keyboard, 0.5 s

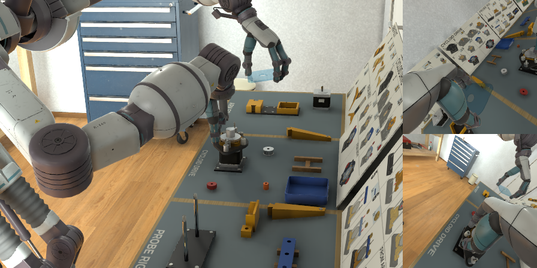R 18 595 1484, 0 100 0, 13 0 99, 20, tips 22 29 154, 23 85 154, 9 54 93. L 170 515 1768, 0 100 0, -79 0 61, 88, tips 21 -4 154, 34 -112 155, 9 -111 154. Base. Camera 691, -1 37 93, 100 4 0

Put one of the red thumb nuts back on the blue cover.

R> d7 r41 s5 index 0 1 0 L> x15 thumb 2 0 -1
